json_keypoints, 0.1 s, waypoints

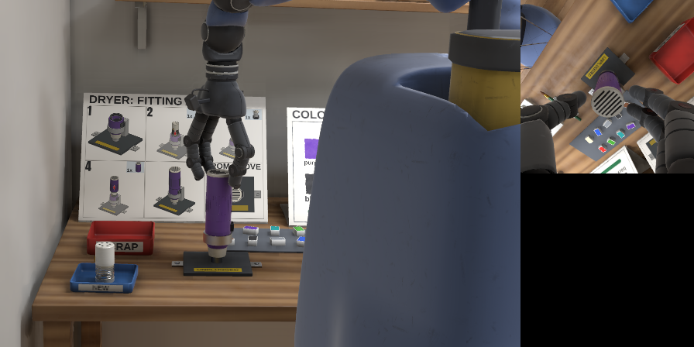R 668 129 186, 0 0 -100, 92 39 0, 63, tips 0 -43 176, 15 42 178, -15 42 178. Camera -844 617 584, 91 -34 -24, -34 -94 4
{"arm": {"points": [668.4, 129.3, 306.5, 629.9, 112.6, 186.7, 706.1, 145.3, 186.3], "thumb": [0.0, -43.4, 176.4], "index": [15.2, 41.9, 177.8], "middle": [-15.2, 42.2, 177.8]}}

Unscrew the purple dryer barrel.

{"arm": {"points": [668.3, 128.8, 284.5, 640.7, 116.8, 164.6, 695.4, 140.3, 164.4], "thumb": [0.0, -32.4, 176.5], "index": [15.2, 31.7, 177.9], "middle": [-15.2, 32.0, 177.8]}}
